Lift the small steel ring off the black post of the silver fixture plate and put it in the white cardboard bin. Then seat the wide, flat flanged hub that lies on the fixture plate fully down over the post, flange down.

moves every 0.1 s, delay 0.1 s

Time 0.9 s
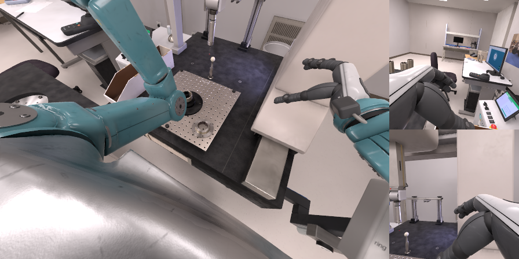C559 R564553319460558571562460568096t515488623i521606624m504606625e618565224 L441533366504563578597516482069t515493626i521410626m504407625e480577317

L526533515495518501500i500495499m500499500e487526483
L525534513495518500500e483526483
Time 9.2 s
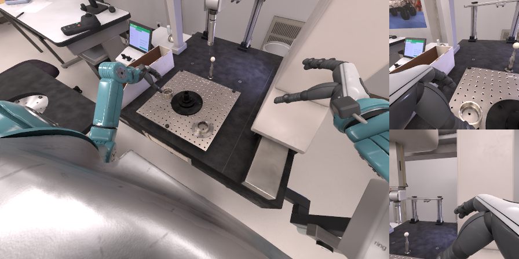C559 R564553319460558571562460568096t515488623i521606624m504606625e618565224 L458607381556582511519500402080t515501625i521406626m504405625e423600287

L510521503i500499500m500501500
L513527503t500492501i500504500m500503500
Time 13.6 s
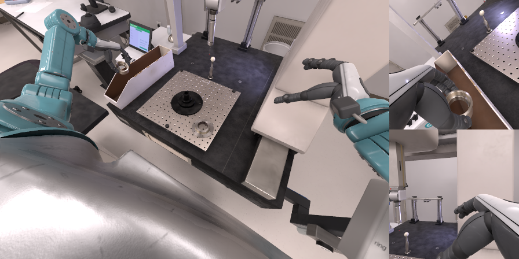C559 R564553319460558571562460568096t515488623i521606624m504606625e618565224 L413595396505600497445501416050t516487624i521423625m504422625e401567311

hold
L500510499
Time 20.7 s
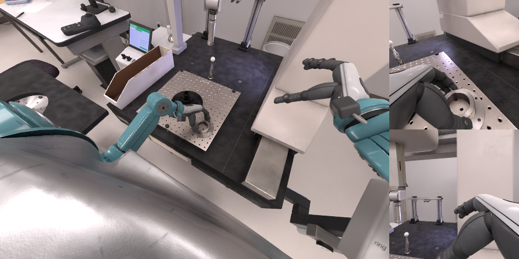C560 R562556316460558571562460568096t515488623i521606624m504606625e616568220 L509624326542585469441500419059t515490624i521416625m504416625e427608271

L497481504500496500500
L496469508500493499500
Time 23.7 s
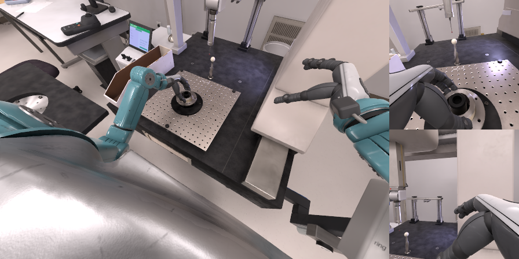C559 R564553319460558571562460568096t515488623i521606624m504606625e618565224 L491612368552585490480501402059t515490625i521416625m503416625e431602290

hold
Lt501483498i500510499m501507499
L500499500t500499500i500501500m500501500
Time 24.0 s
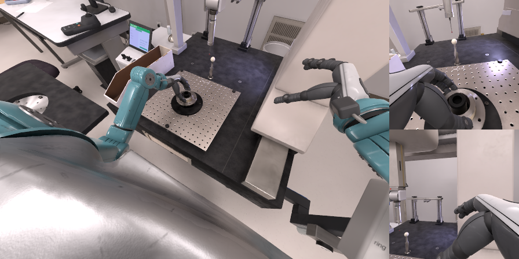C559 R564553319460558571562460568096t515488623i521606624m504606625e618565224 L491612368551585490480501402059t516491624i521416625m504416625e431602290

L498493501t500501500i500499500m500499500
L497484501t500501500i500499500m500499500
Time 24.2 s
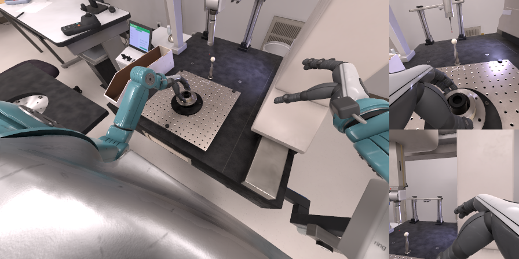C559 R564553319460558571562460568096t515488623i521606624m504606625e618565224 L491612368551585490480500402062t516492624i521415625m504416625e431602290

L493473502t500501500i500498500m500498500
L490467502t500504500i500495500m500495500
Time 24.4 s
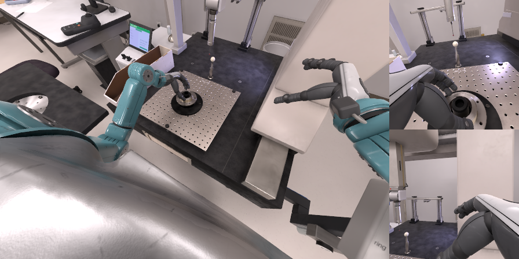C559 R564553319460558571562460568096t515488623i521606624m504606625e618565224 L490607368551585490480501402062t516492624i521415625m504415625e431601291

L485460503t499509500i500490500m500490500
L482458503t499513500i500487500m500486500
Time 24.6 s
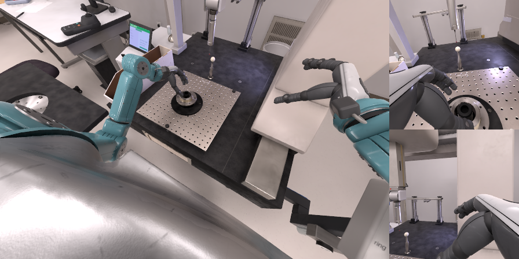C559 R564553319460558571562460568096t515488623i521606624m504606625e618565224 L486598369551585490480501402071t516496624i521410625m504410625e429598296

L482460503e494487520
L484465503i500495500
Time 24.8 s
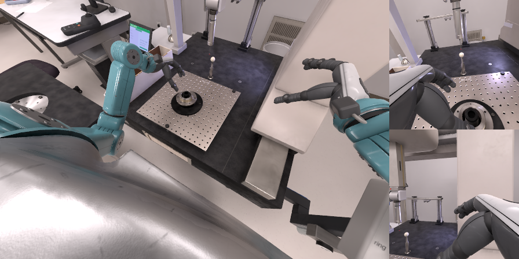C559 R564553319460558571562460568096t515488623i521606624m504606625e618565224 L482589369551585490480501402089t515505624i521401625m503401625e427595301

L488473503
L491482502500500500500
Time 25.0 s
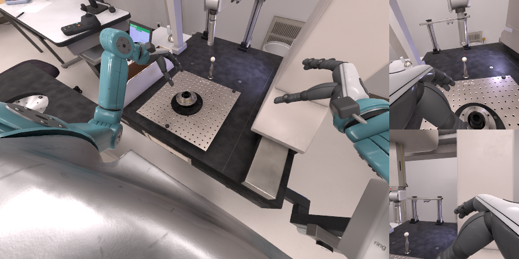C559 R564553319460558571562460568096t515488623i521606624m504606625e618565224 L479583370551585490480501402092t515507624i521400625m503400625e426592304

L496491501
Lm501500500
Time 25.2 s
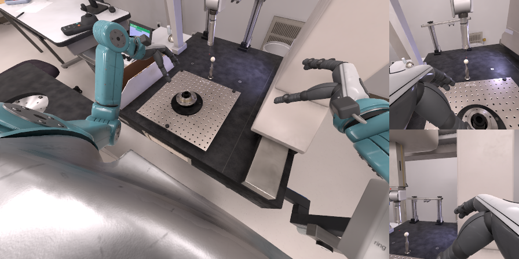C559 R564553319460558571562460568096t515488623i521606624m504606625e618565224 L478581370551585490480501402092t515507624i521400625m503399625e426592305

hold
hold
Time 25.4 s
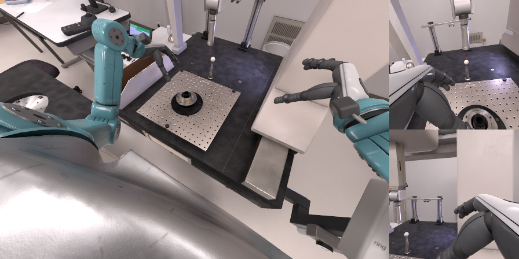C559 R564553319460558571562460568096t515488623i521606624m504606625e618565224 L478580370552585490480501402092t515507624i521400625m504399625e426591306

hold
L500500500
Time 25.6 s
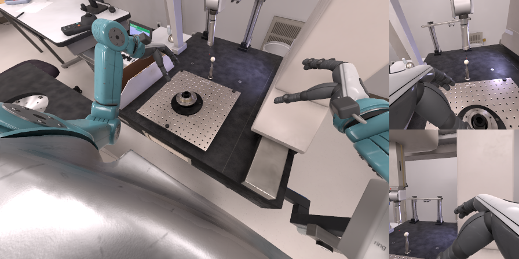C559 R564553319460558571562460568096t515488623i521606624m504606625e618565224 L478580370551585490480501402092t515507624i521400625m504399625e426591306

hold
hold
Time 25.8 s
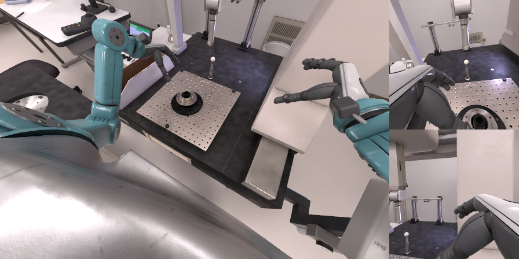C559 R564553319460558571562460568096t515488623i521606624m504606625e618565224 L478580370551585490480501402092t515507624i521400625m504399625e426591306

hold
hold
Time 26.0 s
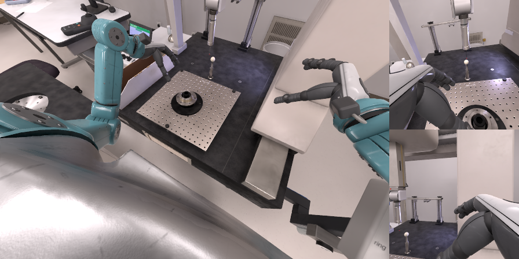C559 R564553319460558571562460568096t515488623i521606624m504606625e618565224 L478580370551585490480501402092t515507624i521400625m504399625e426591306

done
